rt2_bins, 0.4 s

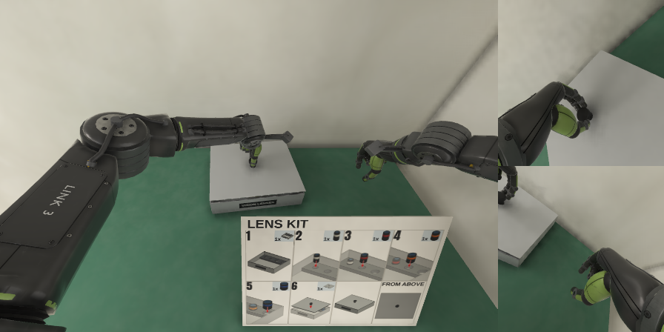R 475 -348 187, 0 0 -100, 100 0 0, 19, tips 15 23 124, 15 71 125, 6 44 74, -10 40 66, -21 40 59. L 612 -37 107, -5 5 -100, -99 9 6, 23, tips 14 -27 124, 23 -64 125, 6 -65 125, -10 -43 56, -22 -42 51. Base. Camera 103 -5 620, 68 -2 -73, -3 -100 0

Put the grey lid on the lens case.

0 128 128 128 128 128 128 205 128 128 128 128 128 128 128 128 128 128 128 128 128 128 128 124 131 123 123 124 127 233 128 128 128 128 128 128 128 128 128 128 128 128 128 128 128 128 128 128
